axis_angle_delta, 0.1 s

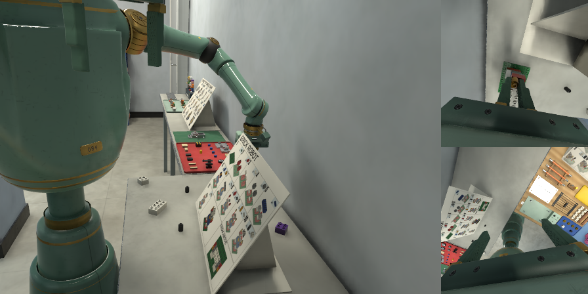R 451 -147 528, 0 0 -100, 0 -100 0, 110. L 327 507 128, 0 0 -100, -72 -69 0, 17. Base. Camera 797 -432 567, -51 79 -34, 83 55 6

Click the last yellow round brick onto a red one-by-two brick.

right position: 0.0 0.0 0.0
left position: 0.0 0.0 0.0; gripper: 3.2
base: 0.0 0.0 0.0
